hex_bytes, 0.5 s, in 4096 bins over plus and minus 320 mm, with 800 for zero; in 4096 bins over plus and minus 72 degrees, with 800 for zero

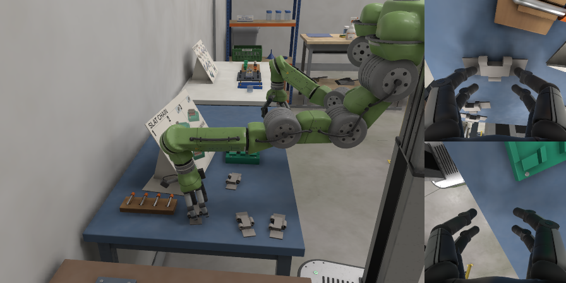R 293 582 1478, 0 100 0, -88 0 48, 63, tips 18 -40 147, 18 40 146, -18 40 146, -18 -40 146. L -49 648 872, 26 97 2, -7 0 100, 64, tips 18 40 147, 18 -40 146, -18 -40 147, -18 40 147. Base. Camera 672, -1 43 90, 100 2 0

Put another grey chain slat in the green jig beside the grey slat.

8008008008008008007F68008008008008008008008008008008008007FE7FB8048058007FD96A8007D68008008367FE80083C7FD8007C67FD800800800
